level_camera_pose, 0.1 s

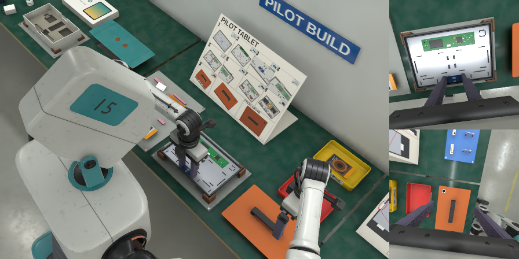R 311 1147 540, 0 100 0, -73 0 -69, 128. L 12 1274 781, 0 100 0, 69 0 -73, 47. Base. Camera 1313, 2 80 60, 100 -3 0
R578787385500600500427500431128 L503818445500600500569500427047 B500500500

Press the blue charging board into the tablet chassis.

L503819445501600500568500427062
